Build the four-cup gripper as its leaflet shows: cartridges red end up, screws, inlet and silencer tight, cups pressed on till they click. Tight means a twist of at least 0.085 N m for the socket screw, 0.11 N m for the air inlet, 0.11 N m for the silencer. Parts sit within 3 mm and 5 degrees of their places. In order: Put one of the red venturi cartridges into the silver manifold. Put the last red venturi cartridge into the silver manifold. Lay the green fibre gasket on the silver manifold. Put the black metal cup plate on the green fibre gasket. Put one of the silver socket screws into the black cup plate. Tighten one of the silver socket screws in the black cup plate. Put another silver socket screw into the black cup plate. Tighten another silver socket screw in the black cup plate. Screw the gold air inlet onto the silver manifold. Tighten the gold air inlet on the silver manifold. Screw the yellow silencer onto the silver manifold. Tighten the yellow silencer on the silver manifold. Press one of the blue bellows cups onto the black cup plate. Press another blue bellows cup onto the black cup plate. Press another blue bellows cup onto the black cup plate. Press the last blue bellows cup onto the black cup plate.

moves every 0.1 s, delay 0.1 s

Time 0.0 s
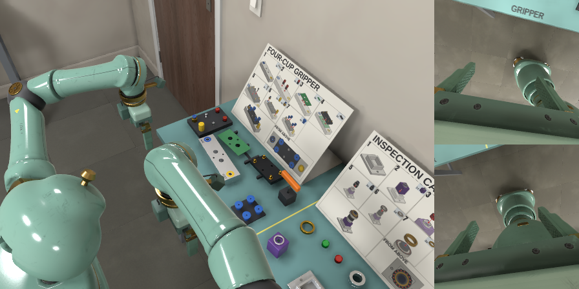C547 R480685357501600501549500413110e513626292 L446699442499600500548500413110e377664442

hold
B501501500
B504504500
R500500500 L500500500 B507508500
B511513501
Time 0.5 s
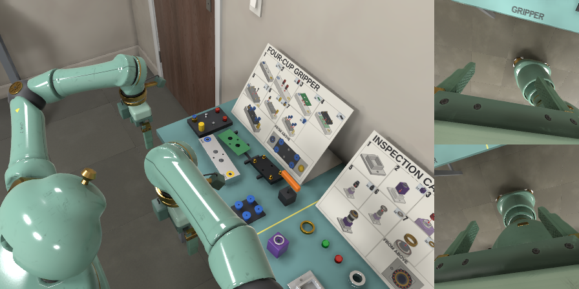C547 R481684359501600501549501413110e514626294 L447699444499600500548501413110e378664445

B515517501
B518520501
B520523501
B523526501
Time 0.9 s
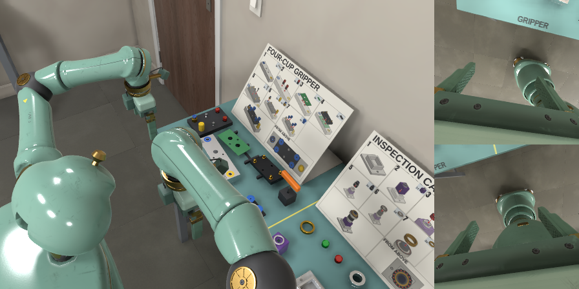C547 R483685370501600501549500413110e516626305 L449699455499600500549501413110e380664455

B525528501
B527530501
B528532501
B528532501
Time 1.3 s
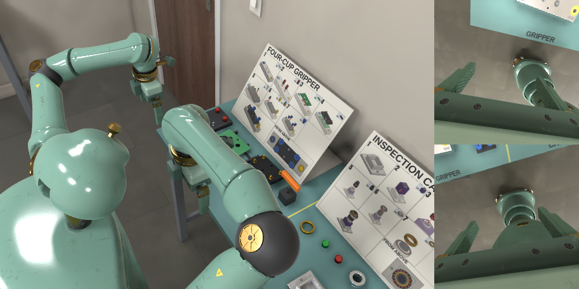C547 R486685387501600501549500413110e520626322 L452699472499600500549501413110e383664471

B528531502
B527531502
B526530501
B524528501
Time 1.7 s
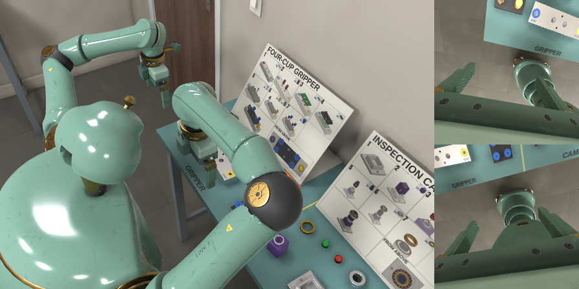C547 R490685404501600501550500413110e523626339 L455699489499600500549500413110e386664488

B522525501
B520522501
B517518501
B513515501
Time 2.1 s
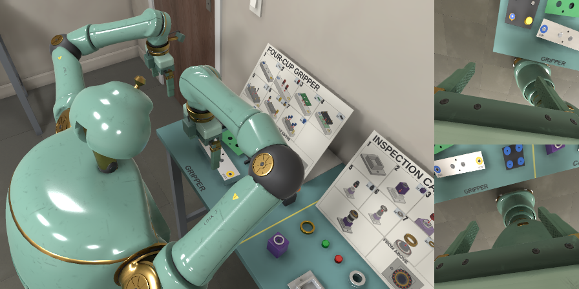C547 R492685417501600501550500413110e526626352 L457699502499600500550500413110e388664500

B509511500
B506507500
hold
hold
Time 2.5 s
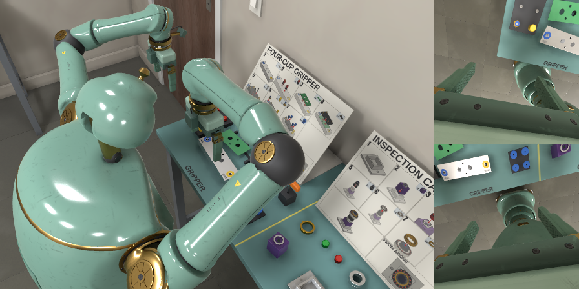C547 R493685421501600501550500413110e527626356 L458699506499600500550500413110e389664505

hold
hold
hold
hold
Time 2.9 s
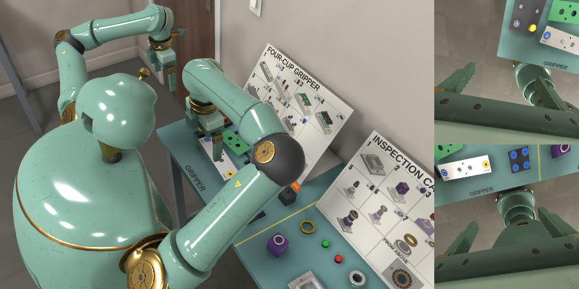C547 R493685421501600501550500413110e527626356 L458699506499600500550500413110e388664505

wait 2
L501500500
L502501500501501499500
L505502500502502499500
L507503499503503498500
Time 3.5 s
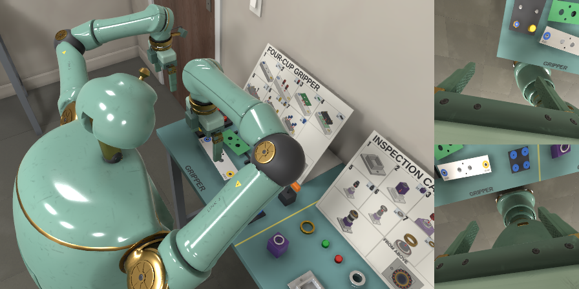C547 R493685421501600501550500413110e527626356 L458700506500600501549501413110e389664505

L510505499504504497500
L513506500505505496500
L517507500506507495500
L520508500507509494500
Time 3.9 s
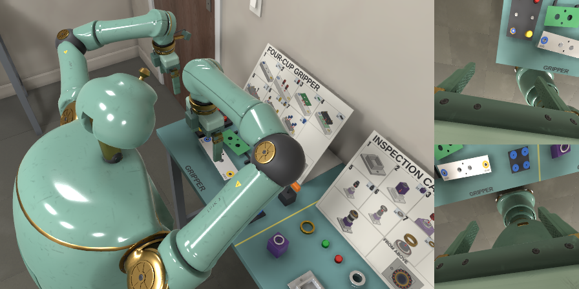C547 R493685421501600501550500413110e527626356 L463702506504600507543504410110e391664505

L524508499508511493500
L527508499510513492500e507495501
L531508497511516490500
L535506495512519489500
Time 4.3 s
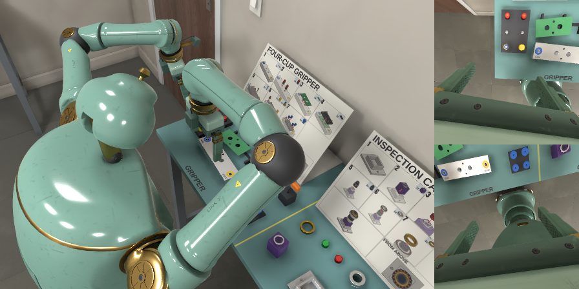C547 R493685421501600501550500413110e527626356 L474706505516597518528512405110e394662506

L538505492513523487500
L542503488515526486500
L544500483516529485500e511499502
L546495478517532484500
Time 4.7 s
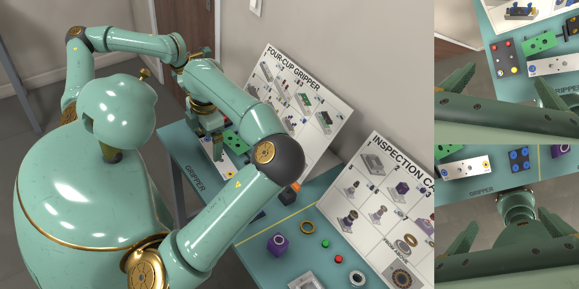C547 R493685421501600501550500413110e527626356 L490708501540588526499529404110e399662507

L546490474519535482500
L545485472522537481500e509504502
L542479472526537480500e507503502
L539473473530538479500e506502501
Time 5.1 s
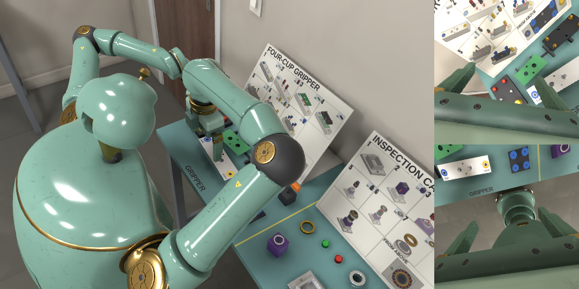C547 R493685421501600501550500413110e527626356 L510704491572567519465559427110e404662508

L534469476533537479500e503501501
L528466480537536478500e501500500
L522466483542535478500e500501500
L515469484547533478500e500502500
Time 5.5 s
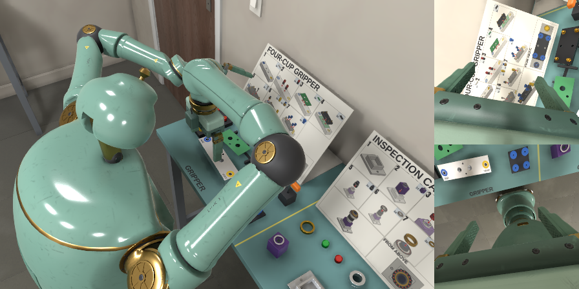C547 R493685421501600501550500413110e527626356 L523691481593536500464592486110e406662508

L509475482550532479500
L502483480551532481500
L496493477552532482500
L490502474552533483500
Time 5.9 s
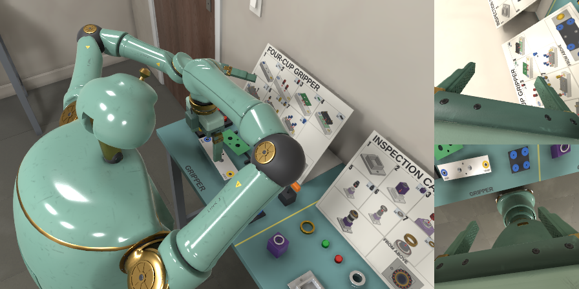C547 R493685421501600501550500413110e527626356 L527682473595518472503579561110e406662508

L486512474550534485500
L481520476549535487500
L478528480548535489500e506500501
L475532486546535491500
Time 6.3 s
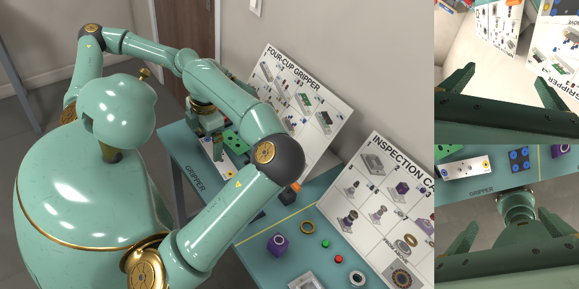C547 R493685421501600501550500413110e527626356 L519690462575532442559508580110e407661508

L473536494543535494500
L473536502540533497500e507496500
L473535511538532499500e508497500
L474533519536530501500e508497500
